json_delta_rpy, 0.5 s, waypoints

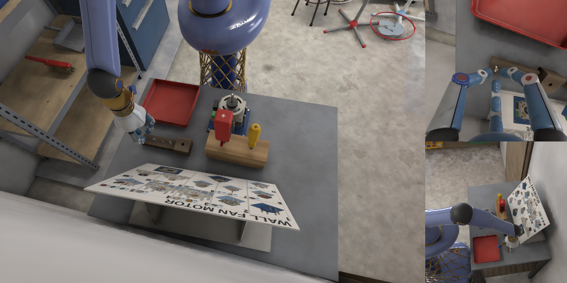R 566 -113 61, 0 0 -100, 23 97 0, 16, tips 0 -16 147, 14 8 147, -14 8 147. Base. Camera 830 219 688, -41 -14 -90, -23 97 -5

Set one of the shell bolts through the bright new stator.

{"arm": {"position": {"x": -0.3, "y": -0.5, "z": -20.0}, "grip": 0.11, "thumb": {"thumb_x": 0.0, "thumb_y": 0.3, "thumb_z": 0.0}, "index": {"index_x": 0.1, "index_y": 0.0, "index_z": 0.0}, "middle": {"middle_x": -0.1, "middle_y": 0.0, "middle_z": 0.0}}}
